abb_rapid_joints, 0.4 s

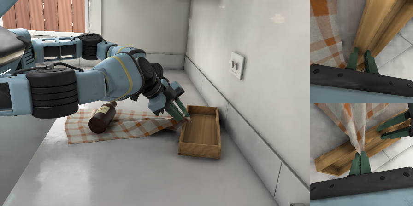R joints 124 0 -96 65 -118 59 -90, 697 84 77, 65 22 -72, 11 92 38, 2. L joints -56 141 74 78 100 -28 112, 727 178 38, 60 -49 -64, 72 -3 70, 18. Torso joints 381. Base. Camera 598 -810 433, 2 94 -33, 100 0 6
T_ROB_R: MoveAbsJ [124.2,0.5,-95.7,65.1,-118.1,58.7,-90.0], vmax, fine, tool0;
T_ROB_R: g_MoveTo 2.3;
T_ROB_L: MoveAbsJ [-55.6,141.1,73.5,77.8,99.7,-27.9,112.0], vmax, fine, tool0;
T_ROB_L: g_MoveTo 17.7;
Set_torso [380.8];
Set_base [0.0,0.0,0.0];

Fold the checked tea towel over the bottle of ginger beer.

T_ROB_R: MoveAbsJ [126.3,4.8,-95.1,73.0,-118.0,61.5,-87.3], vmax, fine, tool0;
T_ROB_R: g_MoveTo 0.0;
T_ROB_L: MoveAbsJ [-56.6,142.4,74.4,75.0,101.4,-28.6,109.7], vmax, fine, tool0;
T_ROB_L: g_MoveTo 16.0;
